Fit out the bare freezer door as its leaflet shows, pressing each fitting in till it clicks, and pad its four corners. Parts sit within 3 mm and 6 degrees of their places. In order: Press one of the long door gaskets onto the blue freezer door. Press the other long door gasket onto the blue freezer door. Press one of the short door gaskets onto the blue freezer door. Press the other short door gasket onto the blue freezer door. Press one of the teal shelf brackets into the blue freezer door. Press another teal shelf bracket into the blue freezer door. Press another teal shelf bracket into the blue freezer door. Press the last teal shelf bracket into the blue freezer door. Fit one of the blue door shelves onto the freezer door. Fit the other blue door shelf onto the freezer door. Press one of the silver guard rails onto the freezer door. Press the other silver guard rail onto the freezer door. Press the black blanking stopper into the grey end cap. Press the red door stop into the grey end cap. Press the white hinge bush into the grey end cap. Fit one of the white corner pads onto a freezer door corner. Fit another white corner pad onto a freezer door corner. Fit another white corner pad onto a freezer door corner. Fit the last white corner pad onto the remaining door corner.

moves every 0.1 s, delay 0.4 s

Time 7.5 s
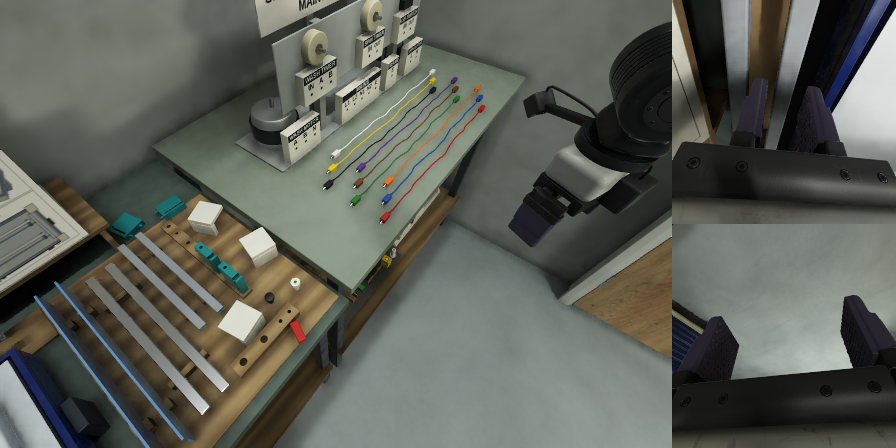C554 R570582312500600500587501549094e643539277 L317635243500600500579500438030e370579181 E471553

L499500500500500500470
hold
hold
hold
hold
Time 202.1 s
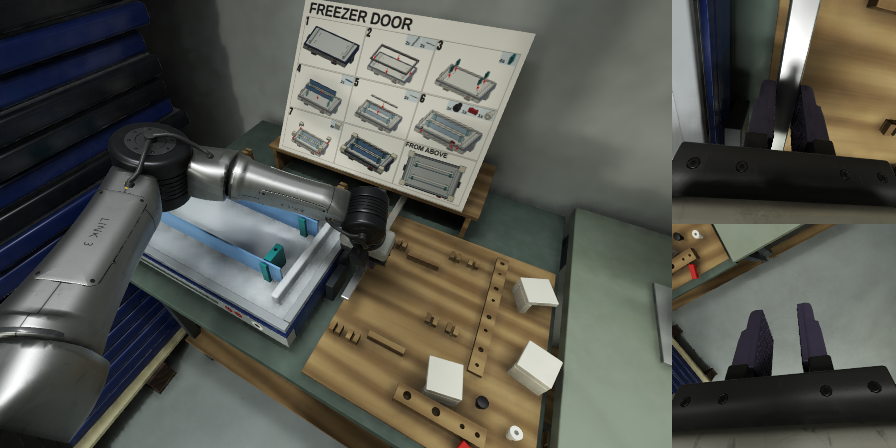C549 R584562201527592528572500431025e602556122 L519642354512597521588500452017e435574343 E544548

L515500527
L515499526
L513499523
L511500521
L509501517
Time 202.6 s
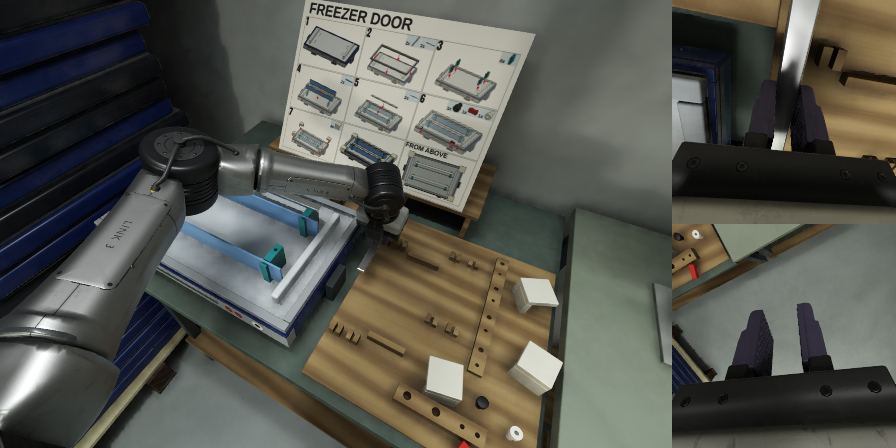C549 R584562201527592528572500431025e602556122 L527642368512597521588500452017e444575343 E544548

L508500514
L507499510
L505499507
L502502505
L501505503
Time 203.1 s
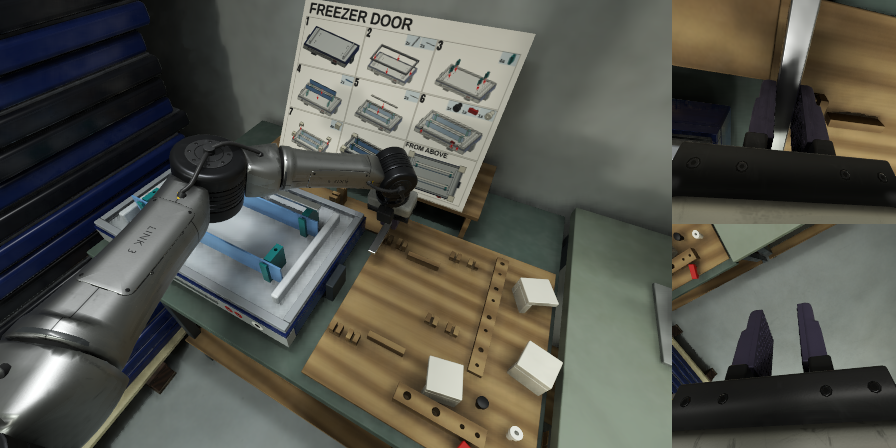C549 R584562201527592528572500431025e602556122 L534642381512597521588500452017e454577341 E544548

L501507501
L501507500
L499505499
L498503498
L497501496
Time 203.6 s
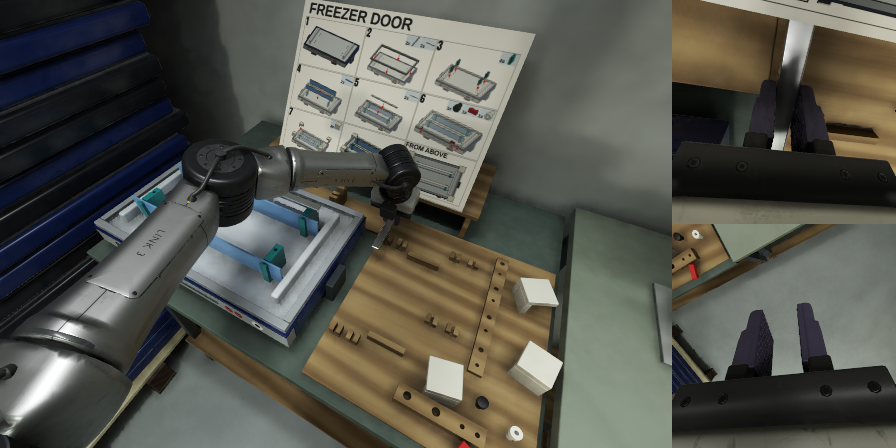C549 R584562201527592528572500431025e602556122 L536643384512597521588500452017e458579340 E544548

L497500494
L496499493
L496500492
L495500492
L494500491
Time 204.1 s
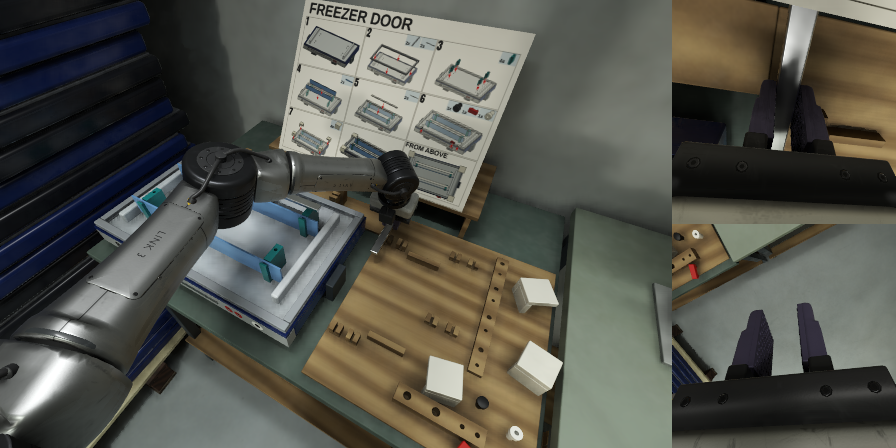C549 R584562201527592528572500431025e602556122 L535645382512597522588500452017e458580340 E544548

L494499489
L494499489e492495502
L494500489e493494502
L495500489
L494499490
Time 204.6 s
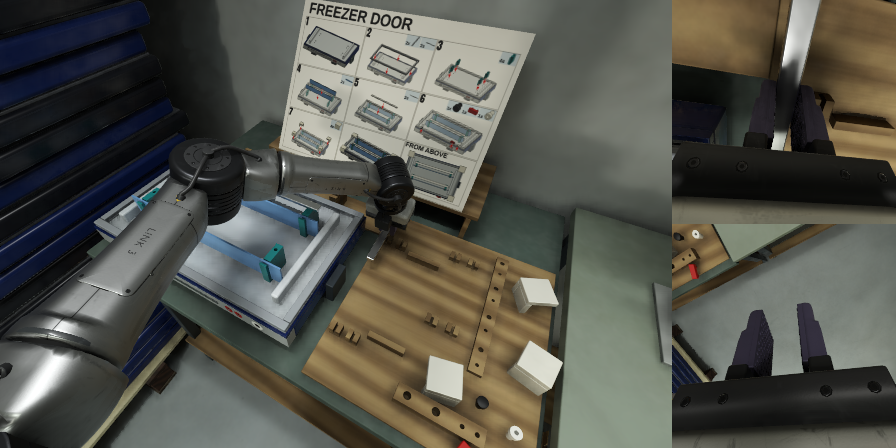C549 R584562201527592528572500431025e602556122 L532645377512597522588500452017e453579341 E544548

L494498491
L495499491
L496500493
L498500496
hold
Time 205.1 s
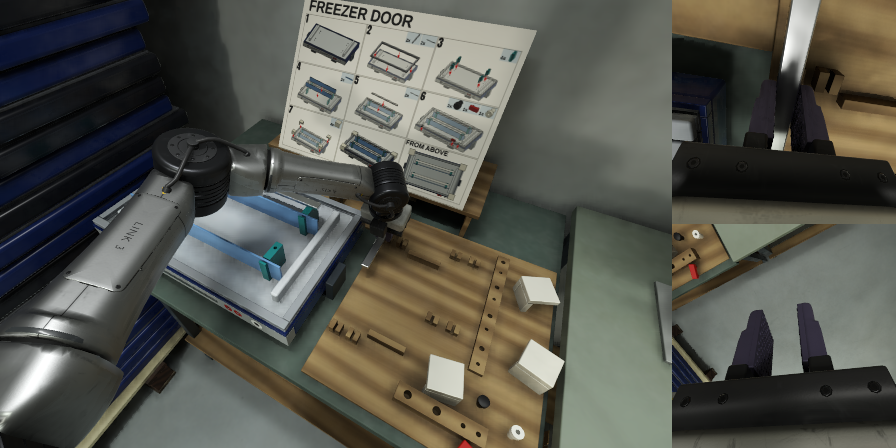C549 R584561201527592528572500431025e602556122 L529644372512597522588500452017e449576342 E544548

hold
hold
Re499496497 L496500501500501500500e498496499
L493500501
L490499501
L490500499
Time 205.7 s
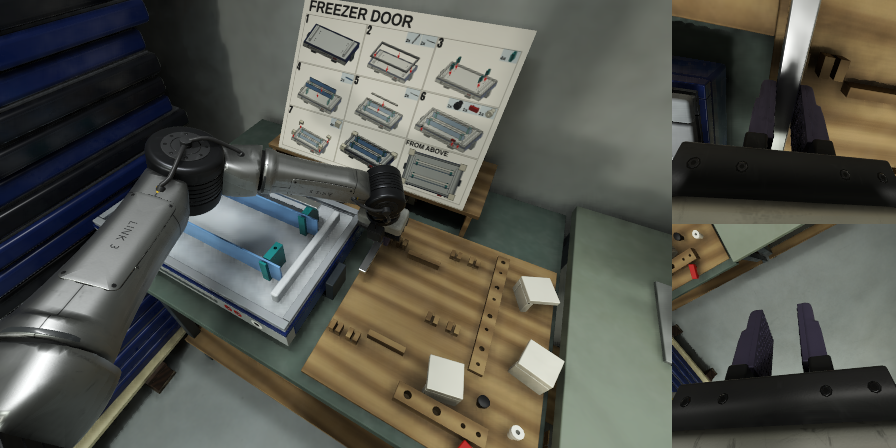C549 R584561201527592528572500431025e602556122 L528644369512597521588500452017e446575342 E544548

L492499497
L495499494
L496499492
L496500490
L496500490
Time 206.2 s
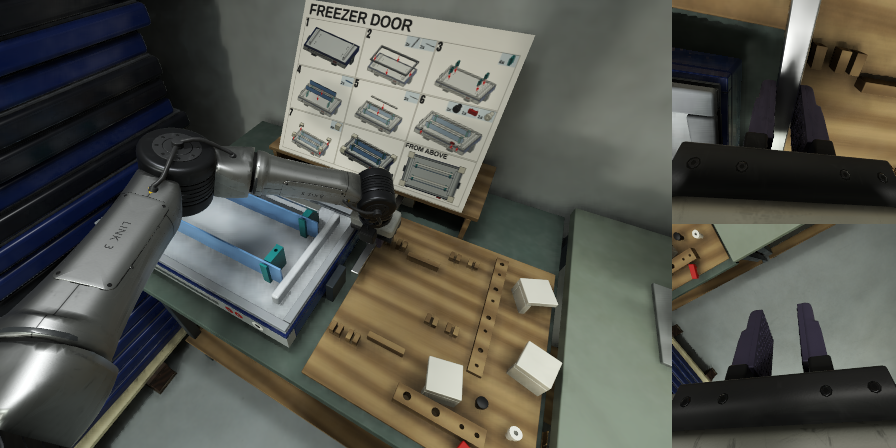C549 R584563201527592528572500431025e602556122 L524646369512597521587500451017e443576343 E544548

L497500492
L499500495
hold
hold
hold
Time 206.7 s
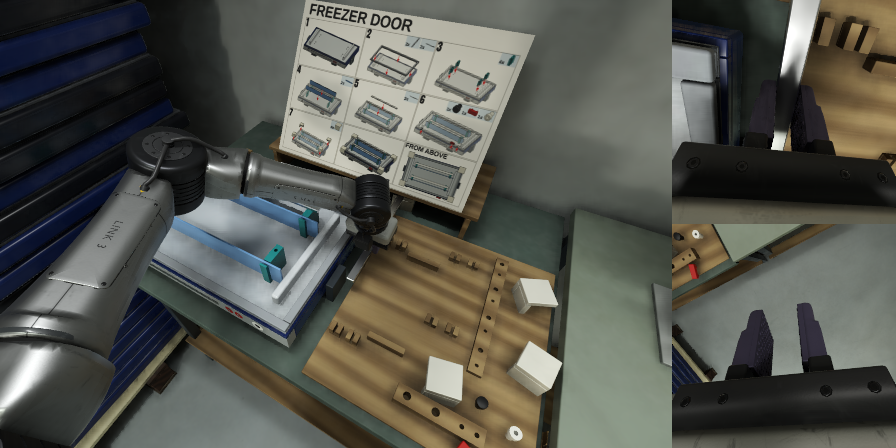C549 R584563201527592528572500431025e602556122 L521646364512597521587500451017e440575343 E544548

L502499497
L504499493
L505499491
L504500492
L501500493
L499500494
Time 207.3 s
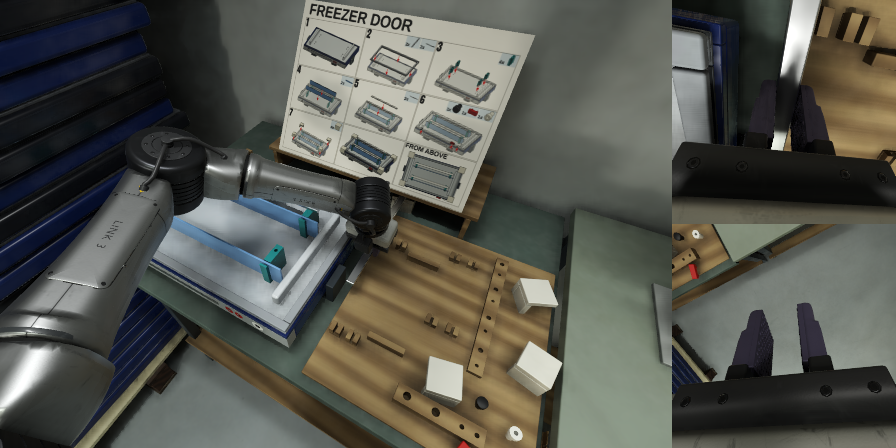C549 R584563201527592528572500431025e602556122 L522646363512597521587500451017e439575343 E544548

L497499494
L497499494
L498500496
L499500497
L499500498
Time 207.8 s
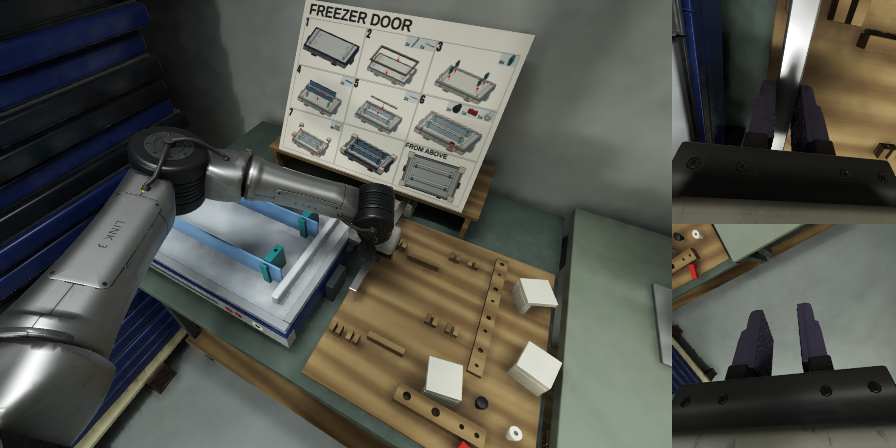C549 R584563201527592528572500431025e602556122 L523646359512597521587500451017e440575343 E544548

hold
L501498502
L502495504
L502492503
L501492501
